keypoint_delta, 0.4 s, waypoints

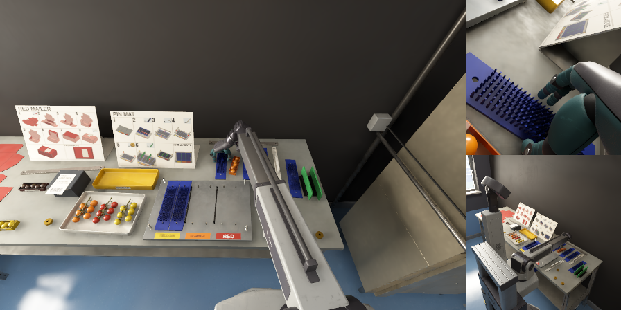R -63 811 754, 0 100 -1, -100 0 1, 59, tips 15 11 122, 24 84 123, 6 84 122, -9 31 78, -18 32 70. Base. Head 1 46. Camera 832, 0 72 70, 100 0 0

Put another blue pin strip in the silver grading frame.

R500500500479499500521499500t500511500i500489500m500488500r500500499l500500501 B500500500 E500500
